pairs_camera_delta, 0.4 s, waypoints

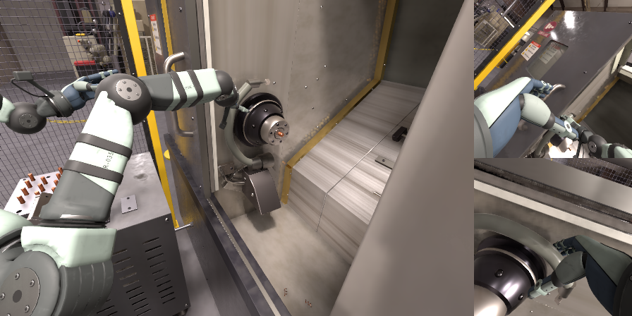R 3 -191 809, 59 14 80, -65 -51 57, 81, tips 13 -10 103, 18 89 104, 3 89 105, -11 90 102. L -323 -201 574, 96 -25 8, 23 61 -76, 81, tips 13 10 103, 18 -89 104, 3 -89 105, -11 -90 102. Camera 1513, 0 -86 -51

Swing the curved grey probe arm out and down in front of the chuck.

R: position x=+6 y=+0 z=+7 rotation rx=+0.1 ry=+0.2 rz=-0.1 thumb thumb_x=+0 thumb_y=+0 thumb_z=+0 | L: position x=+0 y=+1 z=-1 rotation rx=+0.1 ry=+0.0 rz=+0.0
